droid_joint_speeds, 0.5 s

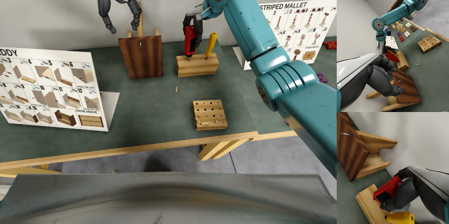R joints 66 7 -33 63 34 -76 1, 662 -94 987, 0 0 -100, 90 44 0, 66, tips 15 6 125, 21 86 125, 4 88 125. L joints 110 40 -98 88 112 -56 -27, 552 132 1099, 8 3 -100, -36 93 0, 47, tips 15 -15 124, 21 -77 125, 4 -78 125. Torso joints 327. Base. Head 0 62. Camera 125 0 1364, 47 0 -88, 0 -100 0

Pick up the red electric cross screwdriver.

[-0.07, -0.02, -0.03, 0.04, -0.16, 0.02, 0.23, 0.40, 0.000, 0.007, 0.000, 0.000, -0.010, 0.000, 0.000, -0.010, 0.000, 0.00, 0.00, 0.00, 0.00, 0.00, 0.00, 0.00, 0.51, 0.000, 0.000, 0.000, 0.000, 0.000, 0.000, 0.000, 0.000, 0.000, 0.000, 0.000, 0.000, 0.000, 0.00, 0.00]
